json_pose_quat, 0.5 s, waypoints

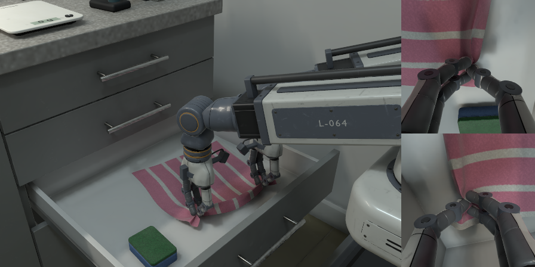R 425 94 35, 0 0 -100, 98 -22 0, 0, tips 0 -7 146, 12 5 147, -12 5 147. L 466 288 36, 0 0 -100, -98 21 0, 0, tips 0 7 146, 12 -4 147, -12 -2 147. Camera -41 794 667, 60 -61 -51, -71 -70 0
{"right": {"position": [0.425, 0.094, 0.035], "rotation": [0.001, 0.780, 0.625, 0.001], "gripper": 0.000, "thumb": [0.000, -0.007, 0.146], "index": [0.012, 0.005, 0.147], "middle": [-0.012, 0.005, 0.147]}, "left": {"position": [0.466, 0.288, 0.036], "rotation": [0.001, 0.627, -0.779, 0.000], "gripper": 0.000, "thumb": [0.000, 0.007, 0.146], "index": [0.012, -0.004, 0.147], "middle": [-0.012, -0.002, 0.147]}}

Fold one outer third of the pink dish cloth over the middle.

{"right": {"position": [0.428, 0.095, 0.053], "thumb": [0.000, 0.007, 0.139], "index": [0.012, -0.005, 0.142], "middle": [-0.012, -0.006, 0.142]}, "left": {"position": [0.467, 0.287, 0.054], "thumb": [0.000, -0.005, 0.141], "index": [0.012, 0.006, 0.143], "middle": [-0.012, 0.008, 0.143]}}
